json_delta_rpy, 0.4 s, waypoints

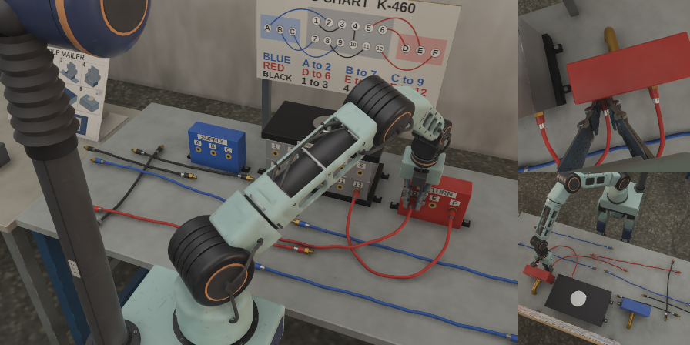R 650 -283 926, 25 0 -97, 0 -100 0, 18. Base. Camera -428 -262 1782, 74 29 -61, 37 -93 0

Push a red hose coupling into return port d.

{"arm": {"position": {"x": -1.9, "y": -0.7, "z": 2.0}, "rotation": {"roll": 0.1, "pitch": -0.3, "yaw": 0.2}, "grip": 0.22}, "base": {"forward": -0.1, "left": -0.3, "turn_left": 0.0}}
